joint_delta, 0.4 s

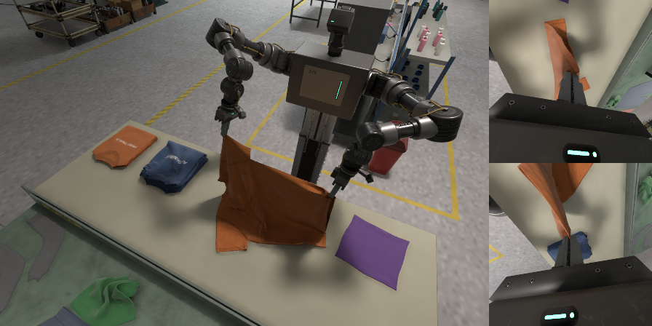R joints 127 32 -123 101 -73 14 -108, 572 -298 1290, 20 -10 -97, 97 -12 21, 3. L joints 105 35 -110 105 -64 -1 63, 573 219 1173, 24 -14 -96, 96 -10 25, 2. Torso joints 938. Base. Camera 1319 191 2016, -62 -32 -72, -47 88 2

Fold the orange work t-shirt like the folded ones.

R519491489397489529427502 L532447517407479546457499
